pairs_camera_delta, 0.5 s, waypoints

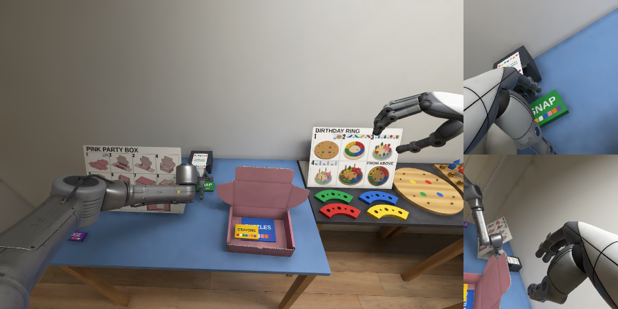R 352 -35 432, -38 48 79, -72 -69 6, 48, tips 13 19 134, 25 83 135, 7 83 135, -11 84 131. L -133 155 954, 11 75 66, 1 66 -75, 104, tips 9 10 133, 24 -113 135, 6 -112 135, -11 -113 131. Base. Head 0 41. Camera 1590, 0 -75 -66

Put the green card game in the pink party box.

R: position x=+0 y=+0 z=+0 grip=+1 thumb thumb_x=+0 thumb_y=+0 thumb_z=+0 index index_x=+0 index_y=+0 index_z=+0 middle middle_x=+0 middle_y=+0 middle_z=+0 ring ring_x=+0 ring_y=+0 ring_z=+0 | L: position x=+3 y=+6 z=+17 rotation rx=+0.0 ry=+0.5 rz=-0.7 thumb thumb_x=+0 thumb_y=+1 thumb_z=-1 index index_x=+0 index_y=+0 index_z=+1 middle middle_x=+0 middle_y=+1 middle_z=+0 ring ring_x=+0 ring_y=+0 ring_z=+0 | base forward=+0 left=+0 turn_left=+0.0
